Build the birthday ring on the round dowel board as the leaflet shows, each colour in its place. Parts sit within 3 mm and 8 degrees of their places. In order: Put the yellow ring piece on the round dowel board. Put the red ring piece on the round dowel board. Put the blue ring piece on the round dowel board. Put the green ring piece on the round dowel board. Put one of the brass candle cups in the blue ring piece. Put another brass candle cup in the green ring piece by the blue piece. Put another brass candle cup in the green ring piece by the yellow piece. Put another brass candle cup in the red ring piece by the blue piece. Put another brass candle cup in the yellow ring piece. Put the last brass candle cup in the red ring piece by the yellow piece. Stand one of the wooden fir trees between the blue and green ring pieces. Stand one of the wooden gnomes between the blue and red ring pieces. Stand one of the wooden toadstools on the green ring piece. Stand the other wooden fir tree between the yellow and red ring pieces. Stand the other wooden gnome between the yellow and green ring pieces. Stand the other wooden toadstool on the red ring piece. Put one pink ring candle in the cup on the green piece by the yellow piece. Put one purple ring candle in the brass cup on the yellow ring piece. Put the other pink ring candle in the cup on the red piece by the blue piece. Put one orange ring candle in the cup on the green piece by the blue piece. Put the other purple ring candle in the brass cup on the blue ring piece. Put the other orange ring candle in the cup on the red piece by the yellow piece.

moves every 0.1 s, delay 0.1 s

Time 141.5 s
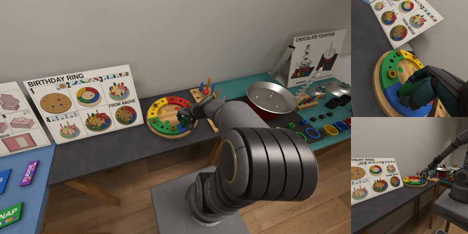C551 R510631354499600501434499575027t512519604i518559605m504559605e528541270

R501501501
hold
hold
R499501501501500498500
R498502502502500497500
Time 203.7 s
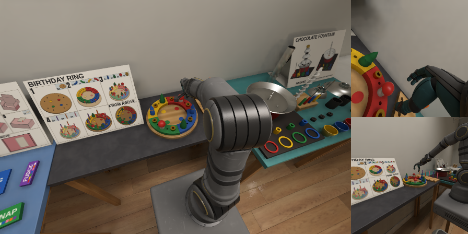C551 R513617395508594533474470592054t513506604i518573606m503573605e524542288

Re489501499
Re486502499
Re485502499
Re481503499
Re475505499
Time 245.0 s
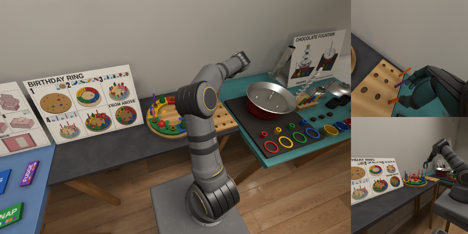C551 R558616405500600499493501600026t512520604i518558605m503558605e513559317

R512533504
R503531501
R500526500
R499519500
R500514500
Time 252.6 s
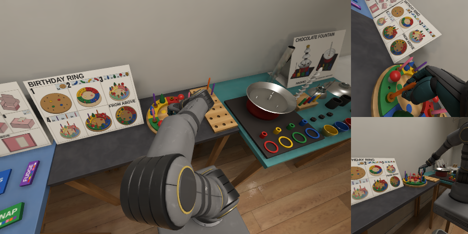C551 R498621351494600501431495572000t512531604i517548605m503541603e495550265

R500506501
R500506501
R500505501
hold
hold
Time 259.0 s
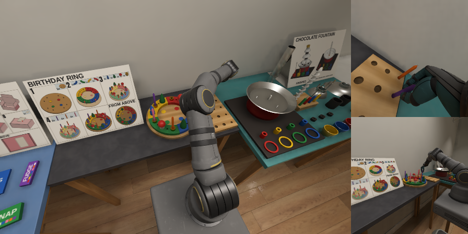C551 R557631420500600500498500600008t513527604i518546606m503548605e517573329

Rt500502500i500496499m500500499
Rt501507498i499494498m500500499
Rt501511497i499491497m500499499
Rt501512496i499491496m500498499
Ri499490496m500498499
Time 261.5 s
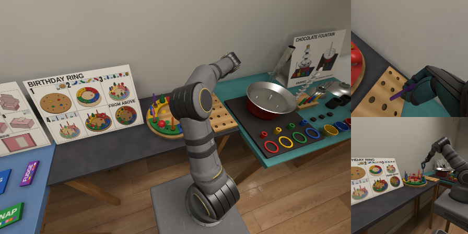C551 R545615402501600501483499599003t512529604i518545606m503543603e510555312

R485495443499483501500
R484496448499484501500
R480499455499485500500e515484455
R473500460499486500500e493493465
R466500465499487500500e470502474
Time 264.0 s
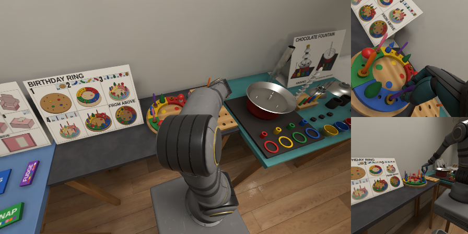C551 R518619366497600501444497583004t514527605i518543606m503543604e506545279

R501501501500500499500
hold
R501502501
R500503500
R500504500
R500505500
R500505501
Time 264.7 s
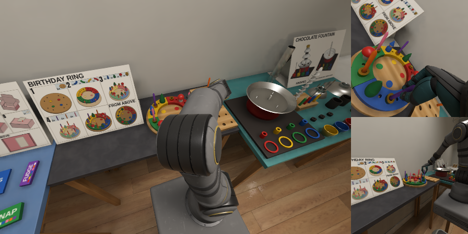C551 R519620366498600501444498583004t514527605i518543606m503543604e506545280

R500506501
R500506501
R500506501
R500504501
R500503501
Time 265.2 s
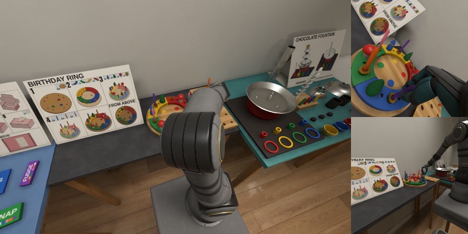C551 R519623366498600501444498583004t514527605i518543606m503543604e508544280

hold
hold
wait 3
R500501501e504498499
hold
hold
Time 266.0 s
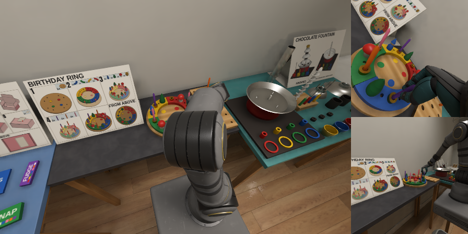C551 R518624366498600501444498583004t514527605i518543606m503543604e508544281

Rt502509498
Rt502510497i499494498
Rt502511497m500499500
Rt502509497i499495498
Rt501503500i500498500m500500499
Rt500499500i500501500m500501500
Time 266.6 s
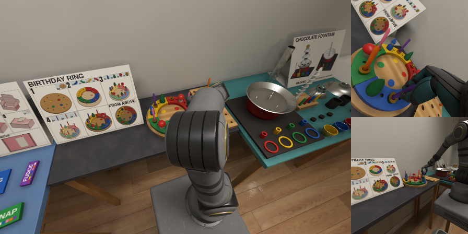C551 R518624366498600501444498583004t513527604i518544606m503543604e509544281

Rt500498500m500502500
Rt500498500i500503501m500503501
Rt501498500i500504501m500504501
Rt501496499i500509500m500508500
Rt500491499i500517500m500513500
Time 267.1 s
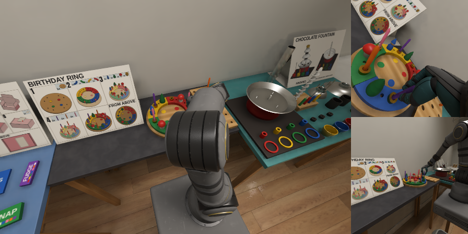C551 R518624366498600501444498583009t513523605i518545606m503546605e509544280

Ri500514499m500513501
Rt499496500i500511499m500509501
Rt499500500
Ri500502500
Rt500502500
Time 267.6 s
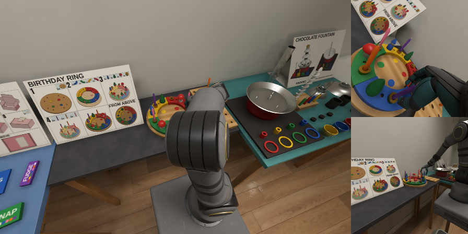C551 R518624366498600501444498583032t513516604i518561605m503560605e509544280

hold
hold
R501495500
R501489500
R500480500
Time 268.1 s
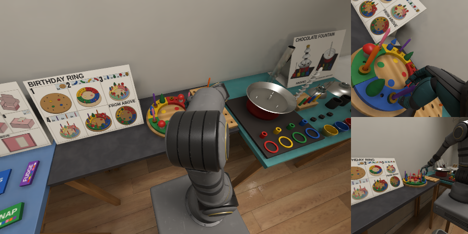C551 R518624366498600501444498583031t513518604i518562606m503561605e509544280

R500472500
R500464501
R502461503500501500500i500499500e488504494
R508468513500503500500e502500503
R516479525499506499500i500498500m500499500e516495514
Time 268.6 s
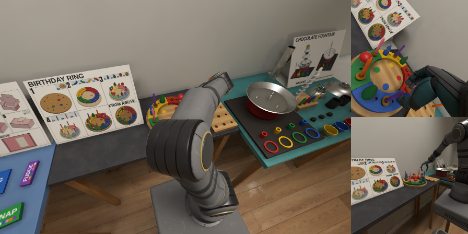C551 R518612366498600502444497583031t513518604i518561606m503561605e502546278

R523491538499509499500t500504499i500496499m500498499
R528496546499511499500t500500501i500498500m500498500
R530497553500513499500t500501500i500498500m500499500e517504543
R531499557501514499500t500499500i500501500e499516554
R529504561501516499500t500501500
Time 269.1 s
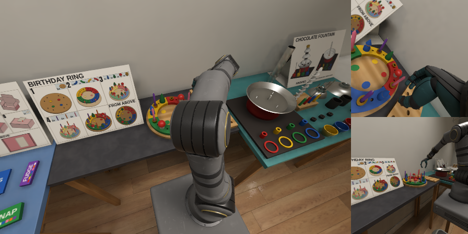C551 R528606381499600500455500589027t513519604i518558605m503559605e511544288

R527509564500517500500
R523511565500518500500
R518513566500519500500
R514514566501519500500
R513514565501519500500
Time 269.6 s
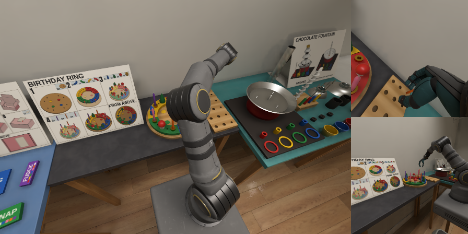C551 R538608407500600499479501598027t513520604i518559605m503559605e508558314

R517515558502516500500
R523516548502513500500
R528520534501508500500
R530524522
R524529512
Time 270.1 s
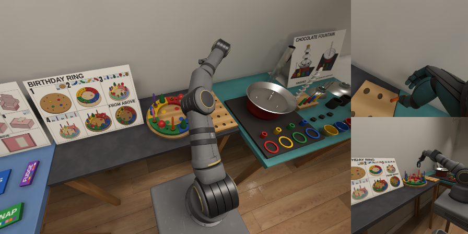C551 R546614430501600499501501600027t513520604i518559605m503559605e519577332

R514533505
R505532502
R501527500501500500500
R501521500
R500516500
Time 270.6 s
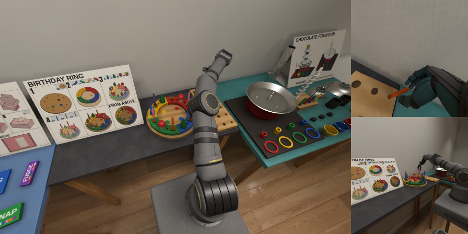C551 R552627433500600500502500600027t513520604i518559605m503559605e523583335

R500511500
hold
hold
Rm500499500
Rt500505500i500495500m500495500
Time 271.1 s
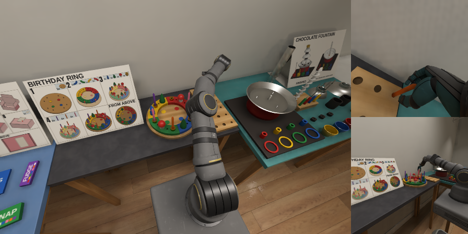C551 R552632433500600500502500600027t513520604i518559605m503559605e522584336

hold
Rt500505500i500495500m500495500
Rt500504500i500495500m500495500
Rt500504500i500495500m500495500
R500500500t500504500i500495500m500495500
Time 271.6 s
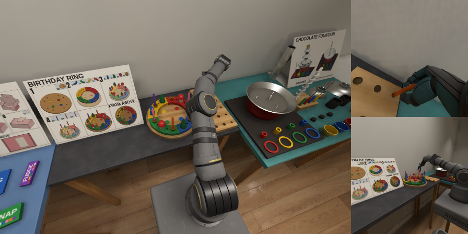C551 R552632433500600500502500600014t513526604i518552605m503552605e522584336

Rt500504500i500495500m500495500
Rt500504500i500495500m500495500
Rm500494500
Rt500502499i499498499m500499499
Rt500506498i499496498m500500499
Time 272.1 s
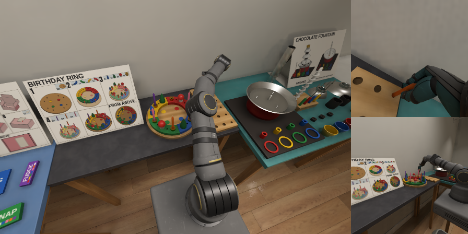C551 R552632433500600500502500600005t513529605i518548606m503544606e522584336

Rt501510496i499493497m500499498
Rt501511496i500492497
Rt502510497
hold
hold
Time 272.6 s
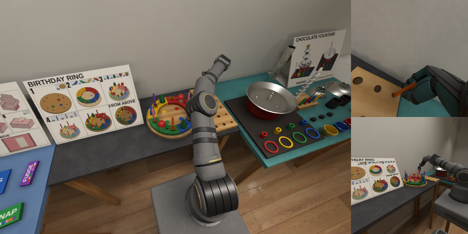C551 R552632433500600500502500600002t512531604i519548605m503543603e522584336

Ri498491497
hold
hold
R500499499
hold
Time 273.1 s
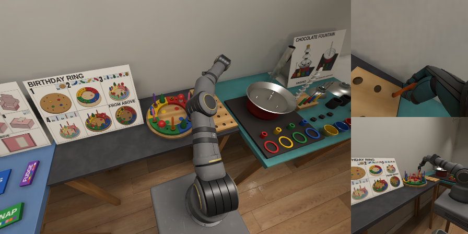C551 R552632433500600500502500600002t511531604i517548606m503543603e522584336

hold
R500499500
hold
hold
R501497500
R501493500
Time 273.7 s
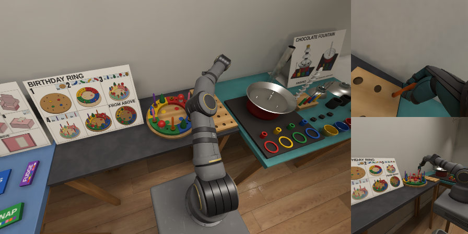C551 R552632433500600500502500600002t511531604i517548606m503543603e522584335

R500489500
R500488499
R500487499
R500486499t504509497
R498482499
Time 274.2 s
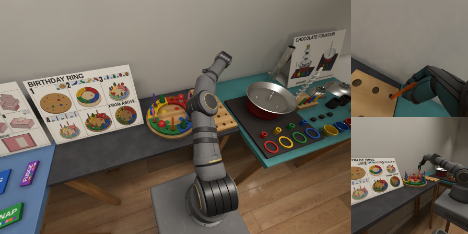C551 R552627433500600500501500600002t511531604i517548606m503543603e522583335

R493478498
R483476494
R472478491500499500500
R460482486500495500500
R452486482500489500500
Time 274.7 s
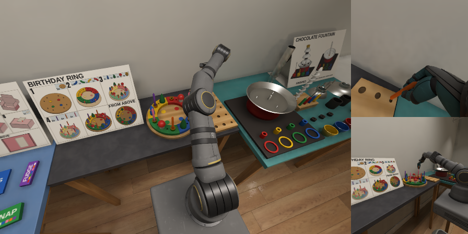C551 R546618431500600500501500600002t512531604i517548606m503543603e519579333

R446490479500484500500
R443492477499480500500
R442493477499479500500
R442493476499479500500
R444493474500480501500
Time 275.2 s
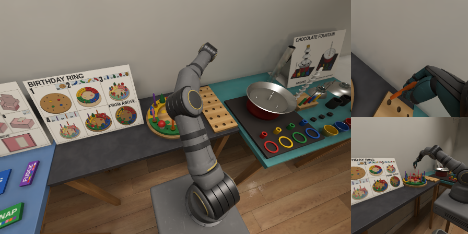C551 R523614422500600501476500597002t513531604i517548606m503543603e507569324

R447494470500482501500
R452496468501486502500
R458498467501490502500
R466502470501493502500
R472506474501495501500
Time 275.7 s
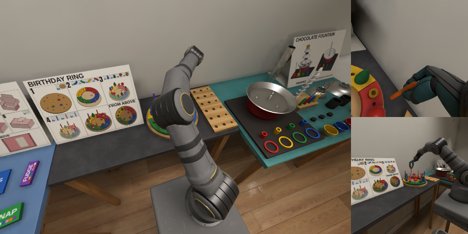C551 R503613410499600502456498590002t513531604i517548606m503543603e499560311

R481510482500496501500t502508497i500490496
R490513490
R497514497
R500513500
R501509500
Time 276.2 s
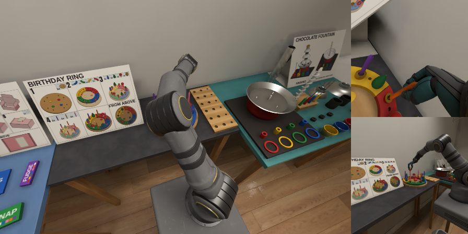C551 R495617403497600503451496587002t513531604i518547605m503543603e497557304

R501505500
hold
hold
hold
R501500501501500501500
R501501501502500502500
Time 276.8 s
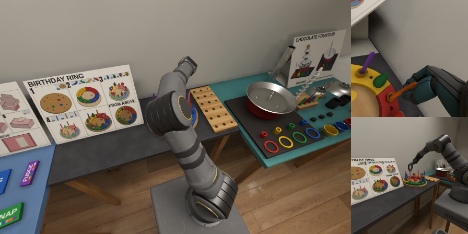C551 R495619403497600502451496587002t512531604i518547605m503543603e497557305

R501502501503500503500
R501502501503500502500
hold
R501500500501500501500
hold
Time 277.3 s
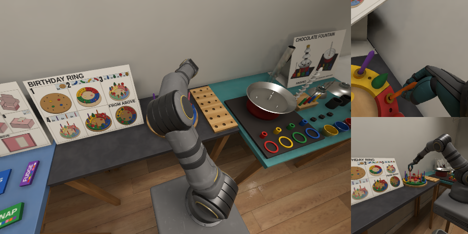C551 R495620403494600506451492587002t512531604i518547605m503543603e498557305

R501500500
hold
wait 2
R500501501
hold
R500502501
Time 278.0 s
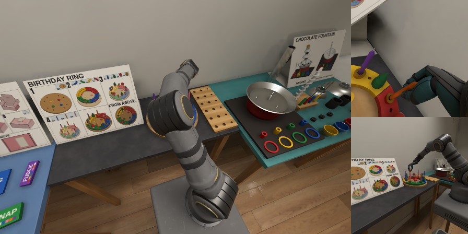C551 R495620403494600506452492587002t512531604i518547605m503543603e498556305

R500502501
R500503500
R500504500
R500505500
R500505500
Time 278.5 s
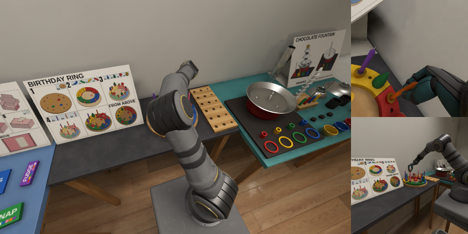C551 R495621403494600506452492587002t512531604i518547605m503543603e498557305

R500506500
R500506500
R500505500
R501504500
hold
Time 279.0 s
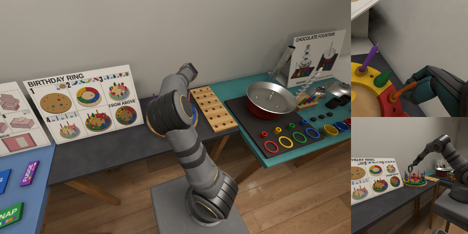C551 R495624403494600506452492587002t512531604i518547605m503543603e497557305

hold
hold
R500501501t503506498i499493497
Rt501502499i500498499
Rt500499500i500501500m500501500
Rt500499500i500501500m500502500
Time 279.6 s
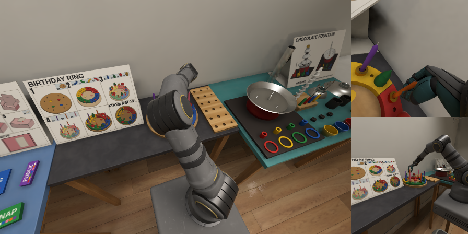C551 R495624403494600506452492587002t512530604i518547605m503543603e497557306

Rt500498500i500502500m500503500
Rt500498500i500502500m500503500
Rt500494500i500507500m500508501
Rt500489501i500511500m500513502
Rt500492501m500512502
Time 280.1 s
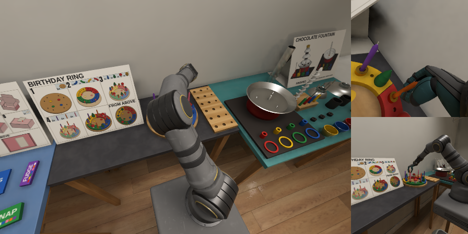C551 R495625403494600506452492587010t512527604i518551605m503548604e497558306

Rm500508501
Rt501498500m500504500
hold
Ri499500500
hold
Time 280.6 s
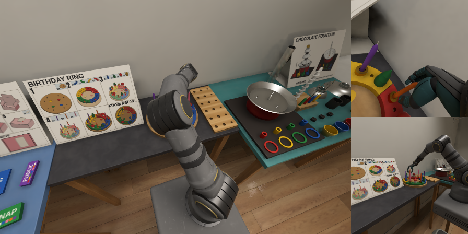C551 R495625403494600506452492587029t513519605i518561605m503560605e497557306

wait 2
R501495500
R501488501
R501478501
R500470500
R499463499
